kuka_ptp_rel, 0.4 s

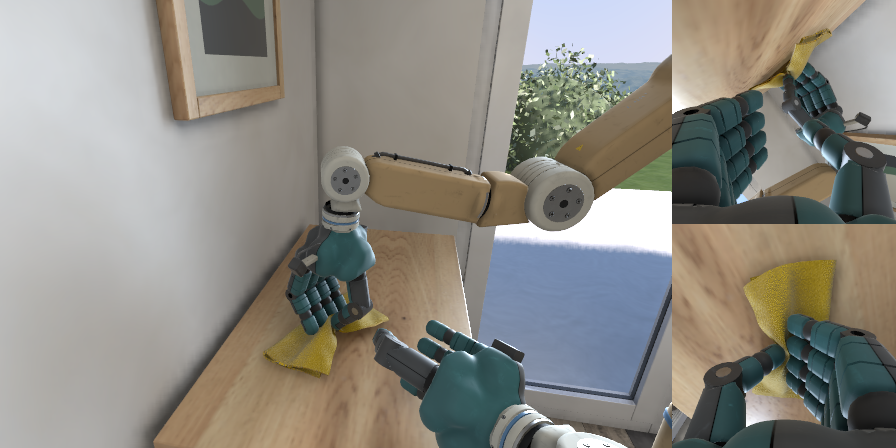R joints 45 -3 60 0 -98 40, 633 -107 1005, 7 -2 -100, 90 -42 8, 1, tips 0 -12 178, 43 15 182, 14 15 182, -14 15 182, -43 15 182. L joints -6 -4 101 69 -59 158, 498 22 1053, 57 -79 -21, 74 39 56, 49, tips 0 39 180, 43 -36 184, 14 -36 184, -14 -36 184, -43 -36 184. Torso joints 724. Camera 506 472 1423, 19 -91 -38, -98 -20 0

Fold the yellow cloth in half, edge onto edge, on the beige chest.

R: PTP_REL {A1 1.97, A2 1.12, A3 -0.77, A4 1.31, A5 -1.07, A6 0.01}
R: GRIP(0.3)
L: GRIP(49.7)
